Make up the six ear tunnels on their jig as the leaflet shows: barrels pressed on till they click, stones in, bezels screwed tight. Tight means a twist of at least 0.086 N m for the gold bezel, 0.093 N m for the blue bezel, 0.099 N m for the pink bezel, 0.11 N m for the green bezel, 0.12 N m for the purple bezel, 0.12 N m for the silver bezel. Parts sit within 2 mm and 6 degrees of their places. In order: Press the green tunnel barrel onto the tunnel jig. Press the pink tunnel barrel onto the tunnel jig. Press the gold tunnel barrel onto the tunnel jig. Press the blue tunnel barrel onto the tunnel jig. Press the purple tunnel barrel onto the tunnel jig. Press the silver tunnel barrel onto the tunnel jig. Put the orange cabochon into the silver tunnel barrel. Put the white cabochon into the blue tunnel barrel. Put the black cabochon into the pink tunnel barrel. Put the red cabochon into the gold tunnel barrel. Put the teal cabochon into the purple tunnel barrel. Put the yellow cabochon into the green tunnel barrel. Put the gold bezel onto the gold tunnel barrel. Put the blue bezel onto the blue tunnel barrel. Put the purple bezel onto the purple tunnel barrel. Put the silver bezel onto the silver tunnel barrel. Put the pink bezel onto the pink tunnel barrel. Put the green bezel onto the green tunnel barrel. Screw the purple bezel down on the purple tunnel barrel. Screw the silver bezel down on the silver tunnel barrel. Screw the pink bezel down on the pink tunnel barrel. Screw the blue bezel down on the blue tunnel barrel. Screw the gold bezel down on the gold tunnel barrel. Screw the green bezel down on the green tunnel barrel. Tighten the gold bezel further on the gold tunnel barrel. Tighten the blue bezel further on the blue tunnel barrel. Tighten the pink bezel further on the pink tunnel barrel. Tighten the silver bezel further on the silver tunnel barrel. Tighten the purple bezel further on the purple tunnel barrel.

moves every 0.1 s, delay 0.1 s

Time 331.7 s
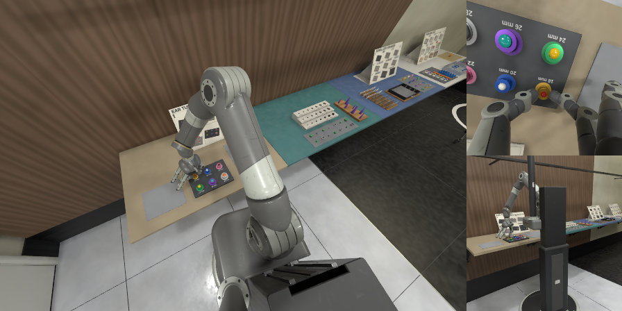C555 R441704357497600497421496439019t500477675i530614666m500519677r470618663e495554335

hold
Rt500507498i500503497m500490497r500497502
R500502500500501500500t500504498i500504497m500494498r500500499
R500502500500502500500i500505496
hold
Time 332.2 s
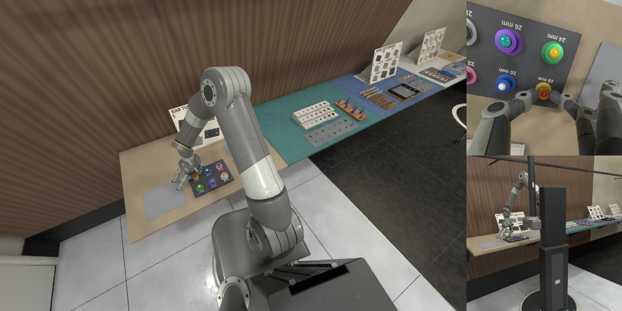C555 R441704357497600497420496440020t500476676i530613666m500519678r470612667e495554335

Rt500505499i500505496m500493498r500507494
hold
hold
R500501499500499500500t500502499i500501500m500496499r500503498
R500502499t500500499i500497502m500499500r500499500
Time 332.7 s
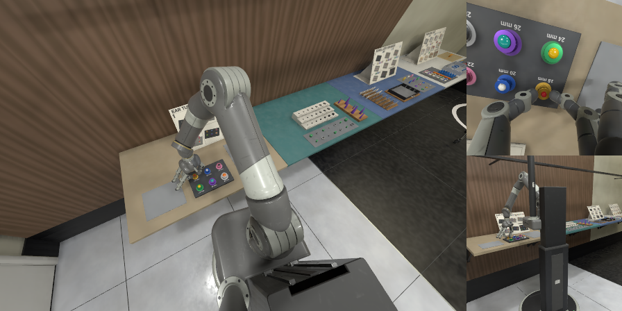C555 R441704357497600497420496440020t500476676i530619662m500520678r470613667e495554335

R500502500500499500500t500499500m500502500
Rt500498500m500503500r500499501
R501500500r500497502
R500498500r500498502
R500497500
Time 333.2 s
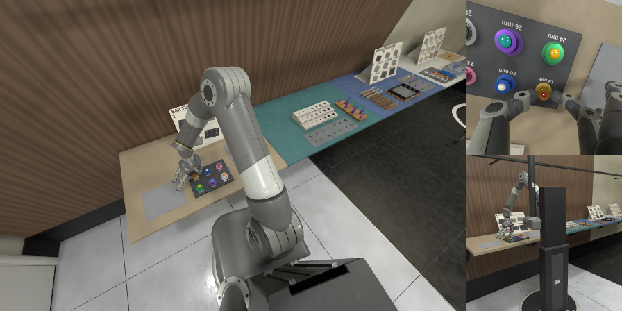C555 R442704357497600497421496439026t500474676i530615665m500523678r470611668e495554335

R500496500i500502498m500501500r500505496
R500495500i500506495m500502500r500509493
R500495500i500508494r500507495
R501499500i500507495
R500503500t500499500r500505495
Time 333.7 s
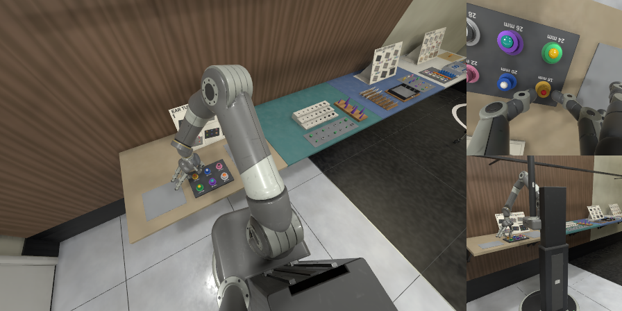C555 R441702357497600497421496439028t500474676i530622660m500524678r470617664e496553334

R500506500i500501499r500507494
R500507500i500501499r500507494
Ri500503497
hold
Rt500504500i500503498m500496500
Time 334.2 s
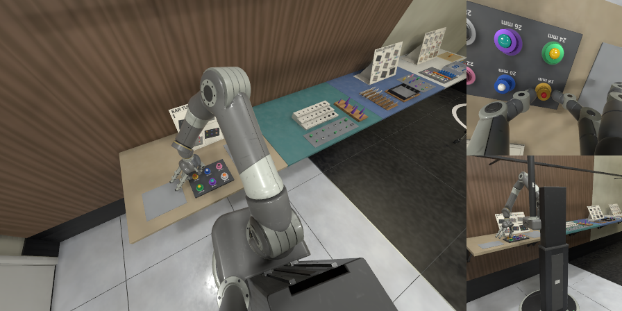C555 R442705357497600497421496439029t500473676i530622659m500525678r470625657e495554335

hold
Rt500504500m500496500
Rt500499500m500496500
Rt500504499i500500501m500494498r500499501
Rt500512496i500494505m500482493r500496503
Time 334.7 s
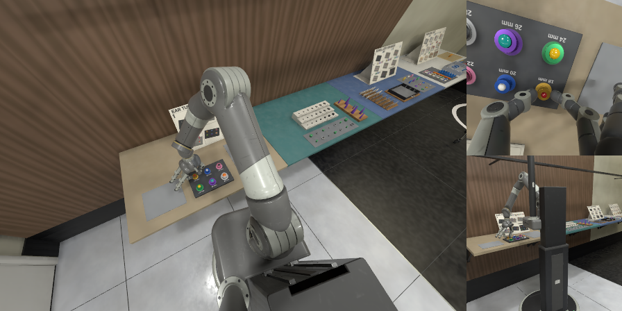C555 R441704357497600497421496439024t500475676i530624657m500521678r470625657e495554335

Rt500521492i500493506m500471487r500492506
Rt500522491i500490508m500470485r500492507
Ri500494505m500470486r500492506
Ri500496503m500476490r500492506
Rt500511496i500498501m500478490r500492506
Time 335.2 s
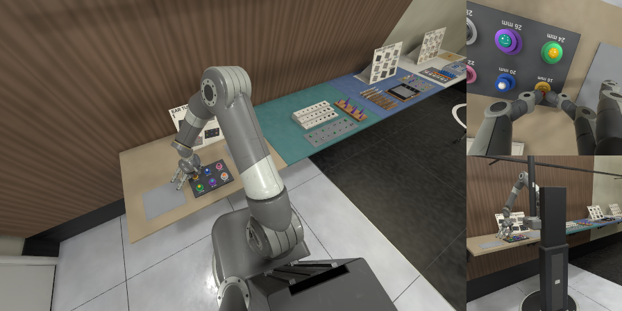C554 R441703358497600498421496439004t500485672i530611668m500513675r470615666e495554335

Rt500512495i500498501m500477489
hold
Ri500495503m500476488r500501499
hold
R502505500i500494503r500499500
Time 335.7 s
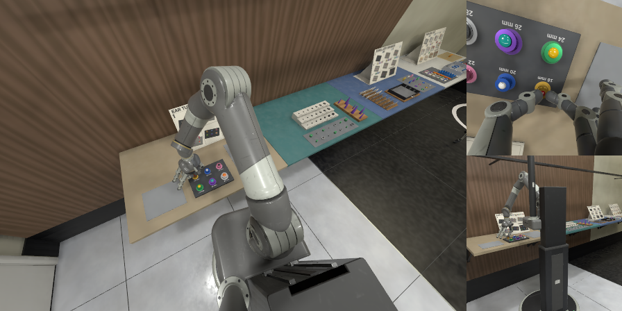C554 R441703358497600498421496439004t500485672i530607671m500513675r470608670e495554335

R502506500499501500500
R502508500499504500500i500496502
R502509500500509500500i500495502
R502510500500515500500
R502511500499524500500i500496502
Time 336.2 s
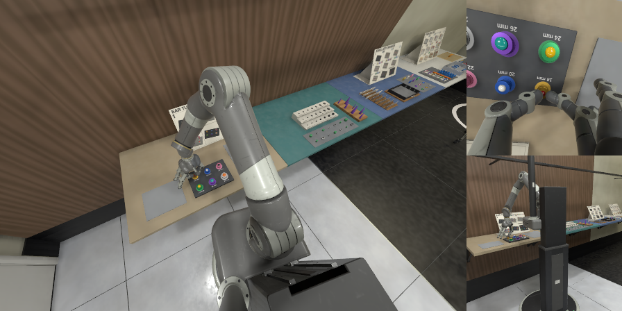C554 R441703358496600499415496447004t500485672i530599674m500513675r470602674e494553335

R502512500499533500500i500496502
R502512499499540499500
R502512499499543499500
R502512499499543500500
R502512498499541500500
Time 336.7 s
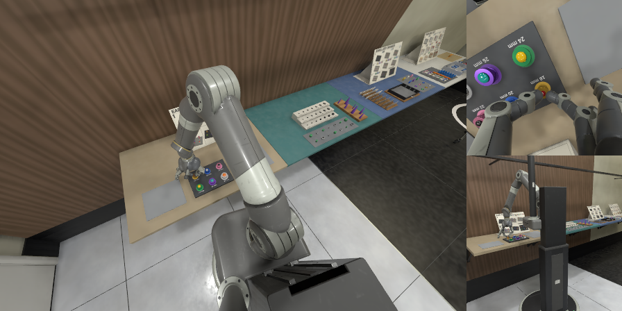C554 R441703358496600501401496513005t500485672i530595676m500513675r470602674e488551329

R502512498499532500500
R501512498500522500500
R501512498500511500500
hold
hold
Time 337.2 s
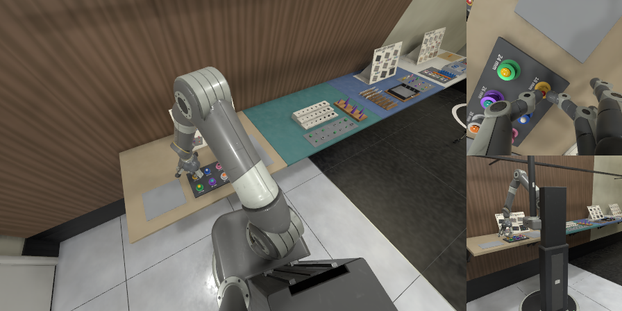C554 R441703358497600503415496553005t500485672i530595677m500513675r470602674e482550324

R501509497t500510497i500503498m500478490r500503498
R501507497t500502500i500514492m500491496r500513491
R501506497t500491503i500524486m500506501r500520485
R501504498t500487504i500521487m500512503r500519486
R500501498t500485504i500516489m500513503r500513490
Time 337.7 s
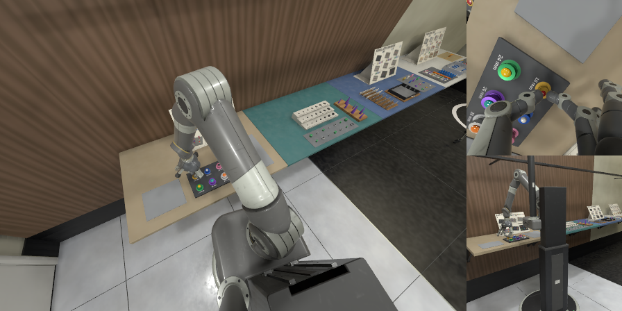C555 R441703358497600502415496553006t500485672i530612667m500514675r470611668e483550323

R500498498t500483505i500507494m500512503
R502497498t500485505i500505496m500504501r500506495
R502494500t500494501i500505496m500502500
R505492503500497500500t500500499i500505496r500505496
R510491506500493500500r500505496
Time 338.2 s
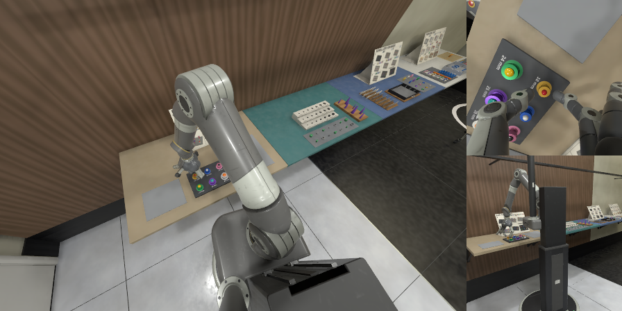C555 R442701357497600502415496553035t500468677i530622660m500527678r470618663e484548322

R523494512500485500500t500502499r500505496
R533498517500477500500i500501499r500505496
R534504518499476500500t500501500m500499500
R528509515499481500500
R517513508500489500500
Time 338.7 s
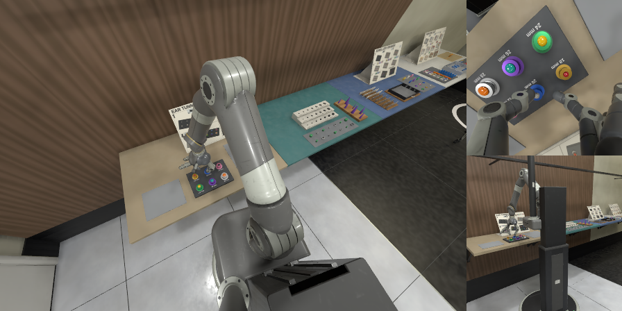C555 R456700365496600501402496520033t500470676i530625657m500527678r470623658e496547328

R507513503500495500500t500504500m500496500
R501508501t500505500m500495500
Rm500495500
Rt500505500m500495500
Rt500503499m500495498
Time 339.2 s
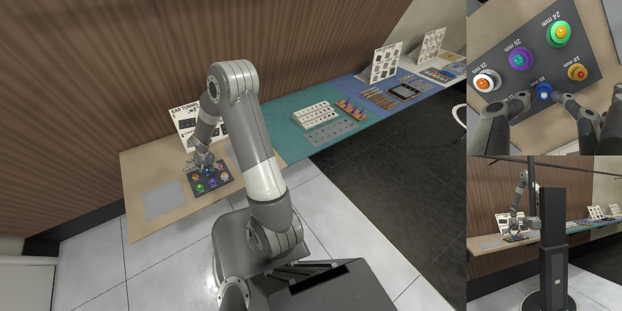C555 R459704366496600500401496513025t500474676i530625657m500523678r470623659e499550333

Rt500511496i500495504m500482493r500499501
Rt500518493i500493506m500471487r500495504
Rt500521491i500493506m500468485r500491507
Rt500521491i500492506r500491507
Rt500519492i500492506m500475489r500492506
Rt500511496i500492506m500478490r500492505
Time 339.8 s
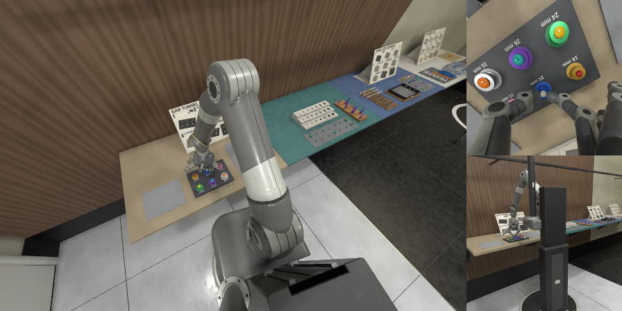C554 R459703367496600501401496513005t500484672i530617663m500513675r470615665e499549333

Rt500512496i500492505r500492505
R502506499500502500500t500513495i500492505m500476488r500493504
R502508499500504500500i500492505r500492505
R502509499499509500500i500492505r500493504
R502511499499515500500
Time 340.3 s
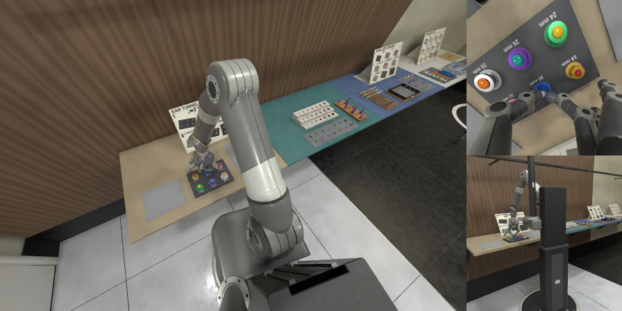C554 R459703367496600501401496515005t500484672i530605671m500513675r470604672e498549333

R502512499500524499500
R502512499500533499500i500499500r500498501
R502512499499540500500
R502512499499543500500
R502512498500544500500i500498501r500498501
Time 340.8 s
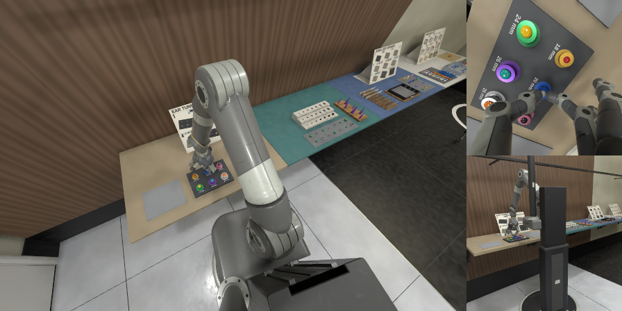C554 R459703367497600502421496562006t500485672i530599675m500513675r470599675e492549329

R502512498500541500500
R501512498500532500500i500497501
R501512497500521500500
R500512497500511500500
Ri500498501
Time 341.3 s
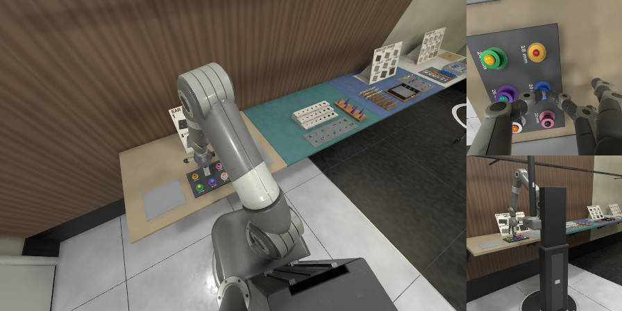C554 R459703367499600504475496597006t500485672i530596676m500513675r470597676e484548323

hold
hold
R500510497t500511496i500503499m500478490r500502499
R500507497t500502500i500515492m500491497r500513492
R500506497t500491503i500523486m500507502r500517490
R500504497t500487504m500513503r500522485
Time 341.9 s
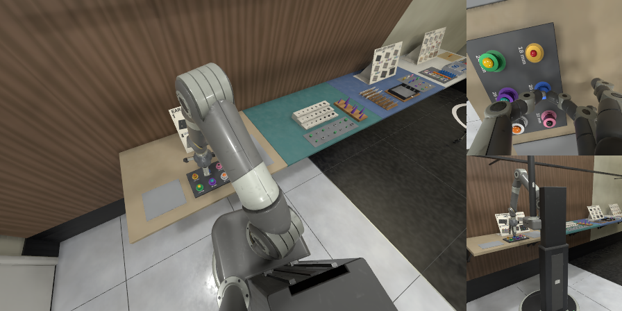C555 R459703367499600504477496597006t500485672i530599675m500513675r470600674e484548322

R500501498t500485504i500516489m500515503r500516489
R500499499t500483505i500511491m500516504r500511491
R500496501500501500500t500491502i500507494m500515503
R502494501500500500500t500497500m500505500
R506492502500495500500m500499499r500502498
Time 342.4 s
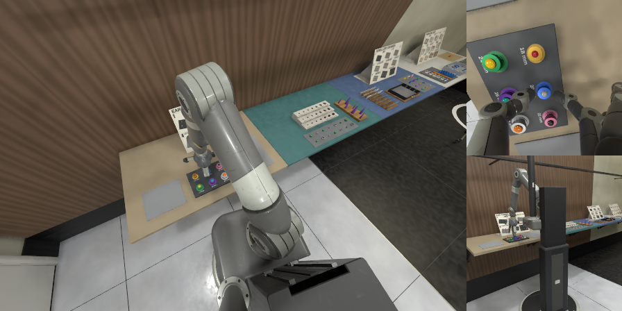C555 R459702366499600504478496598036t500470676i530623658m500529679r470623659e485547321

R512492505500489500500
R523494512500478500500r500503497
R531498517500469500500
R533504517499469500500m500499500
R529508515499473500500
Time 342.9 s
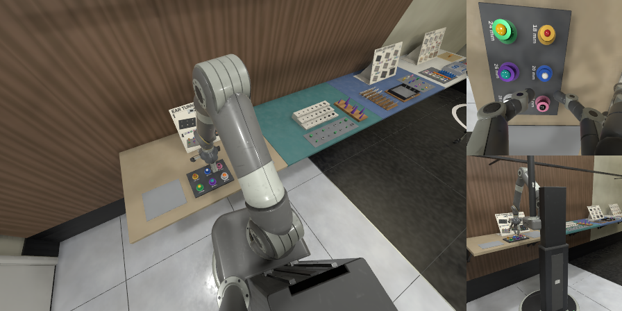C555 R469699371498600504448496585036t500470676i530624657m500529678r470622659e495545325

R517512509500483500500
R507514504500493500500t500504500m500496500r500502498
R502509501500498500500t500505500m500496500
Rt500505500m500496500
Rt500505500m500496500r500503497
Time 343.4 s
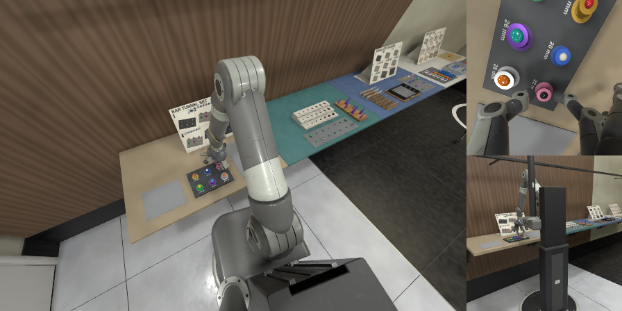C555 R477704376497600502426497567030t500472676i530624657m500526678r470622660e503548333

Rt500499500m500496500
Rt500504499i500499501m500493498r500503497
Rt500512496i500494505m500481493r500499500
Rt500521492i500493506m500471487r500496503
Rt500522491i500492506m500469486r500494505
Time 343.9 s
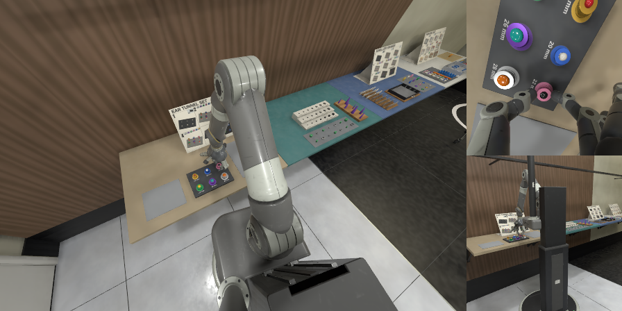C555 R477704376497600502426496567024t500475676i530623658m500522678r470620661e503548333

Rt500522491i500492506m500469486r500495504
Rt500518493i500492506m500477490r500496503
Rt500511496i500492505
Ri500492505m500478490
Rt500512495i500492505m500477489r500498501
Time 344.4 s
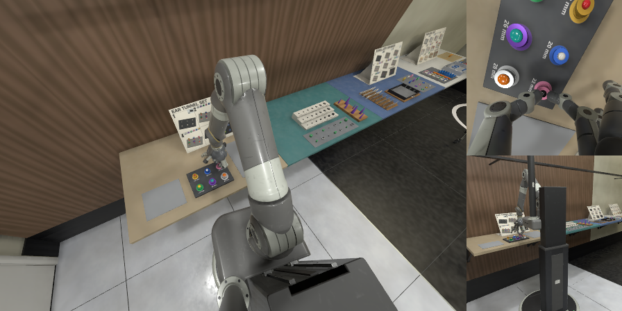C555 R477703376497600503426496567008t500484672i530611667m500515675r470611668e503548333

Ri500492505m500476489
Ri500492505r500499501
R501506499500502500500i500492504r500496502
R501508499500504500500
R501509499500508500500
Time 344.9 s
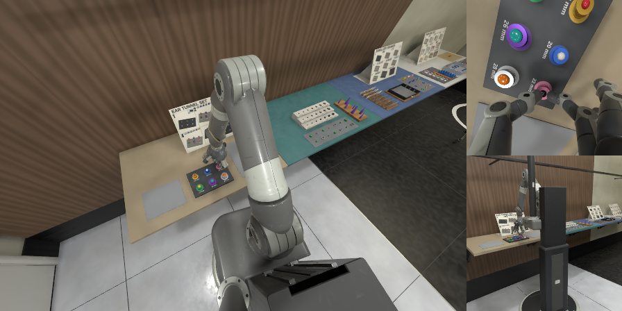C554 R477703376497600503427496568008t500484672i530599675m500515675r470608670e503548333

R501511499499515500500i500497501r500496502
R501512498499525500500r500495503
R501512498500533500500
R501512498500539500500
R501512498500543500500
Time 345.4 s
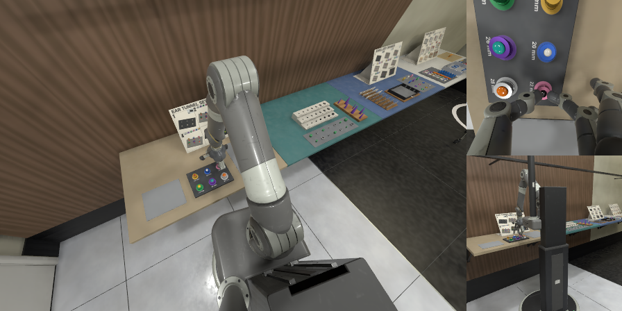C554 R477703377498600504457496590008t500484672i530594676m500516675r470601674e498548331

R501512498500544499500e472509493
R500512498500541499500e473510493
R500512498500531500500e480510496
R500512498500521500500e486509499
R499512498500512499500
